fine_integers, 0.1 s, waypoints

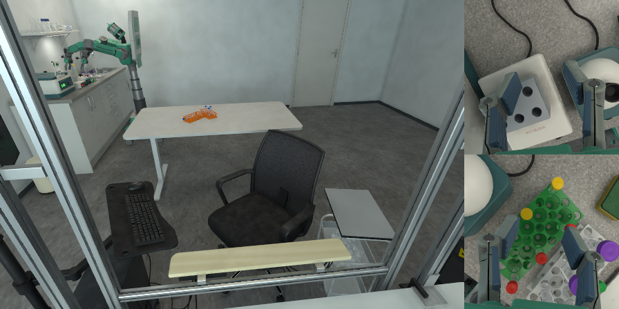R 608 105 1077, 41 21 -89, 47 -88 1, 50. L 665 338 1120, 37 -9 -92, -24 -97 0, 50. Base. Camera -865 3621 1607, -11 -87 -49, -99 14 -2
60761,10477,107669,-28641,-7244,-6989,5038,66526,33771,111954,30121,-3709,6037,5002,0,0,0

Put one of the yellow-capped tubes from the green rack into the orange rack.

61867,13139,104693,-28883,-7136,-6167,5038,66472,33805,111977,30072,-3661,6147,5003,8,80,1
